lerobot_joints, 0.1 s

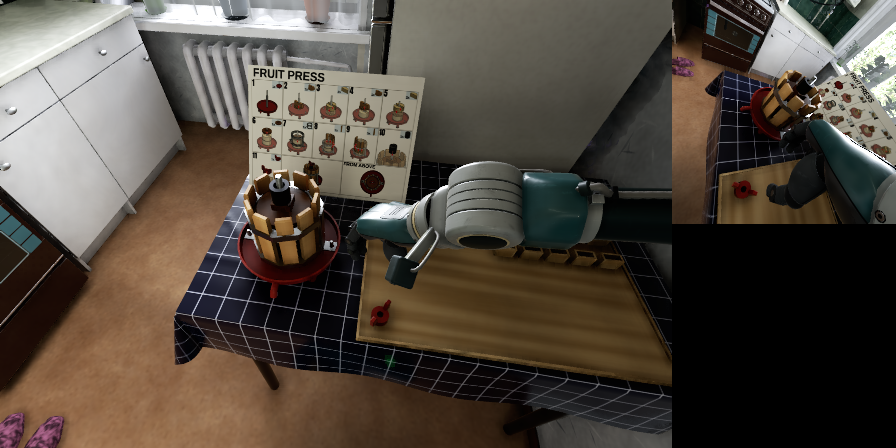R joints 106 56 -111 135 68 -49 41, 412 -53 173, 0 -1 -100, 68 73 0, 56, tips 15 12 124, 24 82 125, 6 82 125, -10 40 66, -22 39 59. Torso joints 629. Base. Camera 130 -2 597, 65 3 -76, 4 -100 0
{"j1.pos": 106.4, "j2.pos": 56.0, "j3.pos": -110.6, "j4.pos": 134.7, "j5.pos": 67.8, "j6.pos": -48.6, "j7.pos": 41.0, "grip.pos": 58, "thumb_x.pos": 14.8, "thumb_y.pos": 11.5, "thumb_z.pos": 124.3, "index_x.pos": 24.0, "index_y.pos": 82.0, "index_z.pos": 125.3, "middle_x.pos": 6.2, "middle_y.pos": 82.2, "middle_z.pos": 125.4, "ring_x.pos": -10.2, "ring_y.pos": 40.4, "ring_z.pos": 66.1, "little_x.pos": -21.6, "little_y.pos": 38.6, "little_z.pos": 59.3, "t1.pos": 629.3, "forward.pos": 0.0, "left.pos": 0.0, "turn_left.pos": 0.0}

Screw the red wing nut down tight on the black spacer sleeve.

{"j1.pos": 100.5, "j2.pos": 60.1, "j3.pos": -114.5, "j4.pos": 135.1, "j5.pos": 62.0, "j6.pos": -43.1, "j7.pos": 34.4, "grip.pos": 58, "thumb_x.pos": 14.6, "thumb_y.pos": 11.6, "thumb_z.pos": 124.3, "index_x.pos": 24.0, "index_y.pos": 82.2, "index_z.pos": 125.3, "middle_x.pos": 6.2, "middle_y.pos": 81.5, "middle_z.pos": 125.3, "ring_x.pos": -10.3, "ring_y.pos": 40.3, "ring_z.pos": 66.2, "little_x.pos": -21.3, "little_y.pos": 38.6, "little_z.pos": 59.4, "t1.pos": 630.7, "forward.pos": 0.0, "left.pos": 0.0, "turn_left.pos": 0.0}
